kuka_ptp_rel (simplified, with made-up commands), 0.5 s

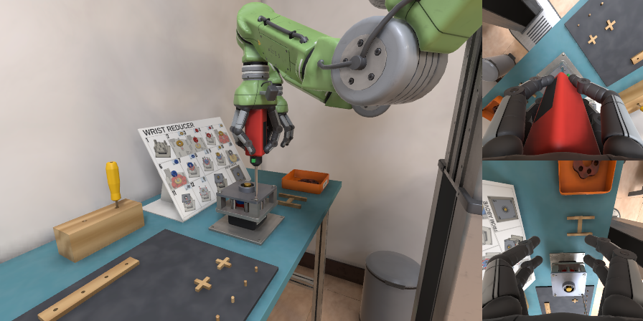R joints 1 -33 58 93 105 165 -76, 376 -203 194, 0 1 -100, -100 1 0, 69, tips 19 -42 146, 18 43 147, -18 43 146, -18 -43 146. L joints -31 -54 82 88 116 153 15, 310 58 230, 1 -1 -100, 66 75 0, 20, tips 20 16 145, 18 -20 146, -18 -17 146, -18 15 145. Torso joints 833. Base. Camera 47 582 350, 48 -84 -25, -87 -50 -2

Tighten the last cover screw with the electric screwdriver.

R: GRIP(69.1)
L: PTP_REL {A1 -0.23, A2 0.41, A3 -0.41, A4 -0.06, A5 0.11, A6 -0.14, A7 0.35}
L: GRIP(5.1)
